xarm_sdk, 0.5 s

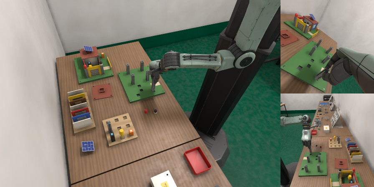R 257 -317 921, 0 -1 -100, -56 -83 1, 3, tips 19 41 148, 21 71 150, 8 54 76, -13 51 68. Base. Camera 914 95 1675, -52 -41 -75, -63 78 1
arm.set_servo_cartesian([257.5, -317.5, 920.5, 179.3, -0.3, -34.3])
arm.set_gripper_position(23)
arm.move_thumb(19.5, 40.6, 148.1)
arm.move_index(21.2, 71.5, 150.0)
arm.move_middle(8.3, 54.3, 75.8)
arm.move_ring(-13.5, 51.3, 67.7)
base.move(0.0, 0.0, 0.0)

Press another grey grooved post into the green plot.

arm.set_servo_cartesian([250.7, -318.2, 913.5, 178.4, -0.5, -34.4])
arm.set_gripper_position(0)
arm.move_thumb(20.7, 55.3, 144.0)
arm.move_index(23.4, 57.4, 145.1)
arm.move_middle(8.3, 54.3, 75.7)
arm.move_ring(-13.4, 50.4, 68.2)
